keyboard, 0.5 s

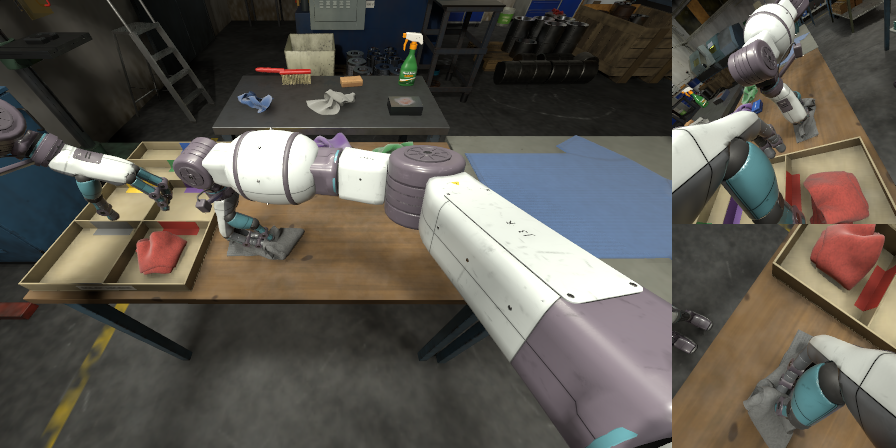R -193 563 415, 75 66 -1, -66 75 1, 0, tips 23 49 152, 30 70 154, 6 67 153. L -478 447 420, 0 100 -1, -94 0 -34, 92, tips 21 -2 153, 30 -114 155, 6 -114 154. Base. Head 0 50. Camera 1409, 0 77 64, 100 0 0

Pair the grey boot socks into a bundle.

R> d3 r10 w2 z15 thumb -2 -26 8 index 0 18 6 middle 0 11 3
